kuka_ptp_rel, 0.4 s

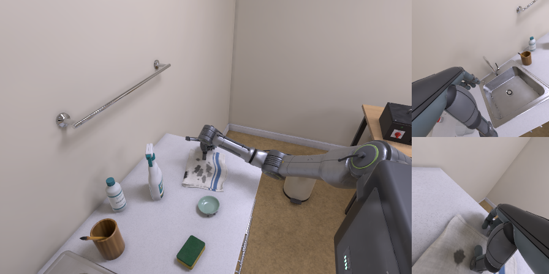R joints 31 36 73 0 -90 70, 698 -622 -3, 5 1 -100, 26 -96 0, 28, tips 19 24 127, 19 88 129, 7 52 88, -12 48 79, -25 47 71. L joints 23 135 124 119 -55 37, 443 406 512, 0 0 -100, -100 0 0, 114, tips 18 13 147, 25 -124 148, 5 -124 149, -15 -125 145, -33 -123 122. Torso joints 818. Camera 334 266 822, 30 -75 -59, -93 -37 -1

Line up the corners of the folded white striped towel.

R: PTP_REL {A1 0.03, A2 -0.01, A3 -0.09, A4 0.00, A5 0.05, A6 -0.01}
R: GRIP(23.0)
R: SET_thumb({thumb_x 1.0, thumb_y 4.2, thumb_z 0.3})
R: SET_index({index_x 1.2, index_y -5.7, index_z -0.2})
L: PTP_REL {A1 -0.14, A2 0.16, A3 -0.04, A4 0.11, A5 0.17, A6 -0.09}
